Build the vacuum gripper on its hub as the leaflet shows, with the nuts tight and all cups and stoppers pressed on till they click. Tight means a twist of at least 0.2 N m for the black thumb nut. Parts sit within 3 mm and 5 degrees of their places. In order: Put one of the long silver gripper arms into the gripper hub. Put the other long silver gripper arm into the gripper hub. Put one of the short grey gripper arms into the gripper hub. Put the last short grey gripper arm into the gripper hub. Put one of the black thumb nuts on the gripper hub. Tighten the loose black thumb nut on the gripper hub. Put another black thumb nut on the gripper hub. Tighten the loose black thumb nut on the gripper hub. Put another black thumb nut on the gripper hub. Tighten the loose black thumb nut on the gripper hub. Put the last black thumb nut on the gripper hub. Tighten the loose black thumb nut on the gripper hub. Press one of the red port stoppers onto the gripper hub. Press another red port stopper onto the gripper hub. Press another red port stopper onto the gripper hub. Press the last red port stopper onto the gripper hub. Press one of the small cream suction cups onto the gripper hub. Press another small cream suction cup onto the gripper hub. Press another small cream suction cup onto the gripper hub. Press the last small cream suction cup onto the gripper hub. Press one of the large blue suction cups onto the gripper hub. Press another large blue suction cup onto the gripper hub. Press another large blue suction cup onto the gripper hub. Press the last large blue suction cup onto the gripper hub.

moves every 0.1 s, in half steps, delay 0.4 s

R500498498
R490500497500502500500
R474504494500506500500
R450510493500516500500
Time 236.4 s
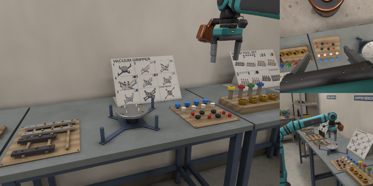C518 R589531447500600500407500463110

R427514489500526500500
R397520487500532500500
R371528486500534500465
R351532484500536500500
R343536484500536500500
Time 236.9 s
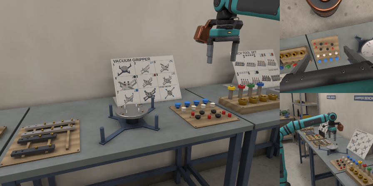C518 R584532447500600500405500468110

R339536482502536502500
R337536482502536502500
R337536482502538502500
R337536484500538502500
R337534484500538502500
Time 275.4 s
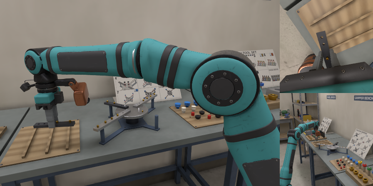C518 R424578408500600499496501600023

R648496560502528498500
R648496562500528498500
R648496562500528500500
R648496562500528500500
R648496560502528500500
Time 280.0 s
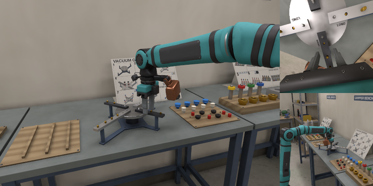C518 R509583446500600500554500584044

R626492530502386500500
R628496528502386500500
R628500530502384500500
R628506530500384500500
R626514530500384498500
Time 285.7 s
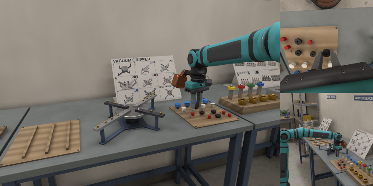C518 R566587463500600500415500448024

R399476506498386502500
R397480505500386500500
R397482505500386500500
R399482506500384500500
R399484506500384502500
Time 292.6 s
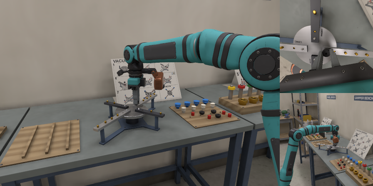C518 R496582467500600500534500594023

hold
hold
R504502500500502500515
R502502500500502500510
hold
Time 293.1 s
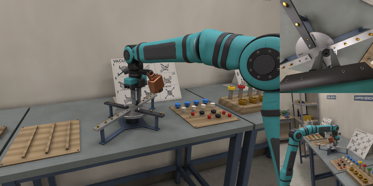C518 R496582467500600500568500573023

hold
R502496498500488500500
R502498498500450500500
R502500498500408500500
R502498498500378500500
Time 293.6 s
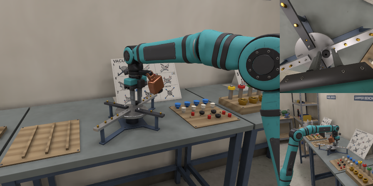C518 R496583467500600500569500573033

R502498498500364500500
R502496498500360500500
R502498500500360500500
R502498500500360500500
R502498498500360500500
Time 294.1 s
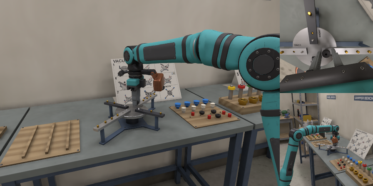C518 R496583467500600500525500597033

R502496498500358500500
R502496498500358502500
R502496498500358502500
R502498498500360502500
R502498498500360502500
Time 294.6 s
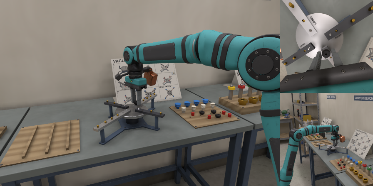C518 R496583467501600500432501573033

R502498498500360500500
R504496500500360500500
R502496500500358502500
R502496500500358502500
R502498498500360502500
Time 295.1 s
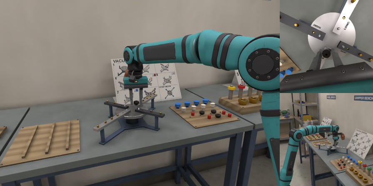C518 R495583467500600500402500481033

R502498498500360500500
R502498498500360500500
R502496500500358500500
R502496500500358500500
R502496498500360500500
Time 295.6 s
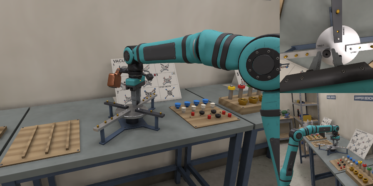C518 R495583467500600500455500411033

R502498498498360500500
R502498498498360500500
R502498500498360500500
R502498500500362500500
R502496498500394500500
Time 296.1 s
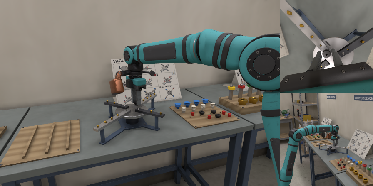C518 R495583467500600501551501414033

hold
hold
hold
R502498498500498500500
hold
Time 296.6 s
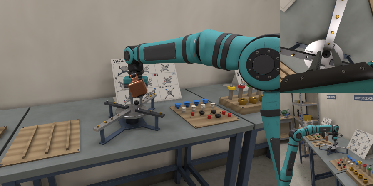C518 R496583467500600500600500497033

hold
hold
R502498500500500500479
hold
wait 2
R504498500500518500500
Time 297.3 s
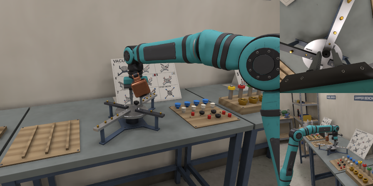C518 R496583467500600500600500504033

R504498500500558500500
R504498500500600500500
R504498500500626500500
R504498500500638500500
R504498500500640500500
R504498500500642500500
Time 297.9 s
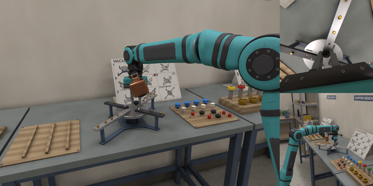C518 R495583467500600500600500494023

R504498500500642500500
R504498500500642500500
R504498500500642500500
R504498500500642498500
R504498500500642498500
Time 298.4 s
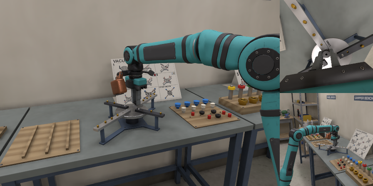C518 R495583467500600500554500416023

R504498498500642498500
R504498500502642500500
R504498500502644500500
R504498500500644498500
R504498500500642498500
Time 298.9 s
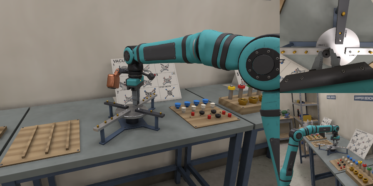C518 R495583467500600500458500409023

R504498500500642498500
R504498500500642498500
R504498500500642498500
R504498500500642498500
R504498500500642498500
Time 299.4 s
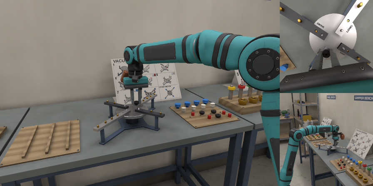C518 R495583467500600500401500488023

R504498500500642498500
R504498500500642498500
R504498500500642500500
R504498500500642500500
R504498500500642500500
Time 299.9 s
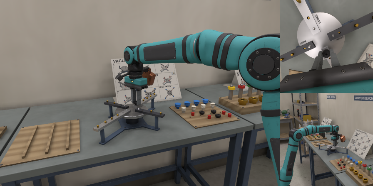C518 R495583467500600500436500577023

R504498500500636500500
R504498500500598500500
R504498500500556500500
hold
hold
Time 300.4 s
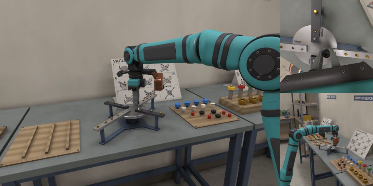C518 R495583467500600500531500595023

hold
hold
R504498500500500500515
R504498500500500500510
hold
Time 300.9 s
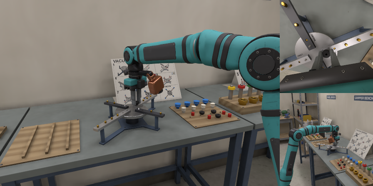C518 R495583467500600500568500573023

R502496498
hold
hold
hold
hold
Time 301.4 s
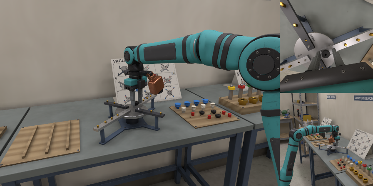C518 R496583467500600500568500573038

R502496498500476500500
R502496498500432500500
R502496498500394500500
R502496498500370500500
R502496498500362500500
R502498498500360500500
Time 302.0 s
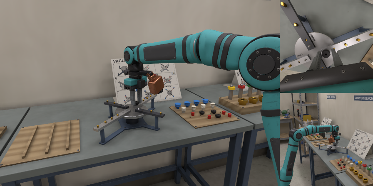C518 R496583467500600500567500575033

R502498498500360500500
R502498498500360500500
R502496500500358500500
R502496500500358500500
R502496500500358502500
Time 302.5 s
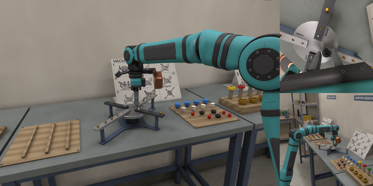C518 R496583467500600500497500600033

R502498498500360502500
R502498498500360502500
R502498498502360502500
R502496498502360502500
R502496498500360502500
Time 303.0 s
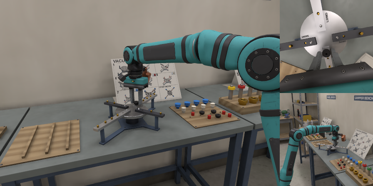C518 R496583467501600499409501542033

R502496498500358500500
R502498500500358500500
R502498500500358500500
R502498498500360500500
R502498498500360500500
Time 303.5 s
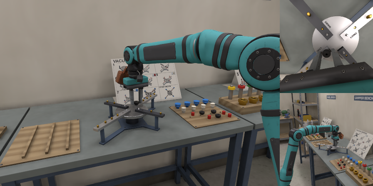C518 R496583467500600500411500455033

R502496498500360500500
R502496500498360500500
R502496500498360500500
R502498500498358500500
R502498498500358500500
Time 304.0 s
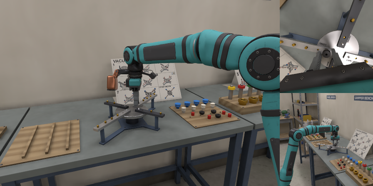C518 R496583467500600501501501400033

R502498498500358500500
R502496498500372500500
R502496498500414500500
R502498498500456500500
R502498498
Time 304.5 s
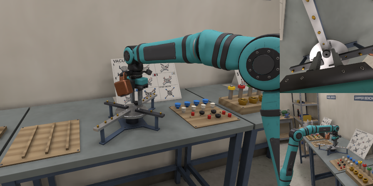C518 R496583467500600500585500448033

hold
hold
R502496500500500500479
hold
hold
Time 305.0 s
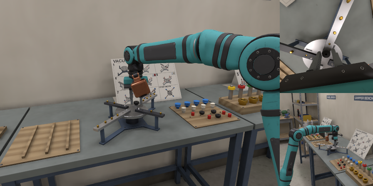C518 R496583467500600500600500503033

hold
R504498498500502500500
R504498498500532500500
R504498498500576500500
R504498498500614500500
R504498498500632500500
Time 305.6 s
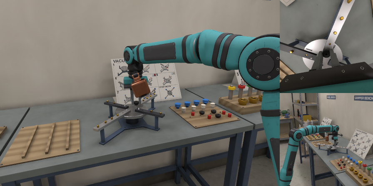C518 R495583467500600500600500503023

R504498498500640500500
R504498498500642500500
R504498498500642500500
R504498498500642500500
R504498500500642500500
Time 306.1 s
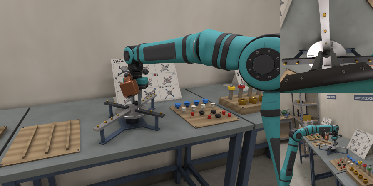C518 R495583467500600500588500453023

R504498500500642500500
R502498500500642500500
R502498500500642500500
R502498500500642500500
R504498500500642500500
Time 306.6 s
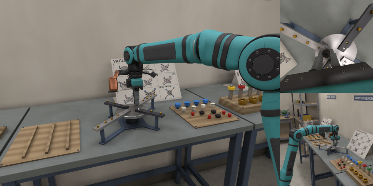C518 R495583467500600500508500400023

R504498500500642500500
R504498500500642500500
R504498500500642500500
R504498500500642500500
R504498500500642500500
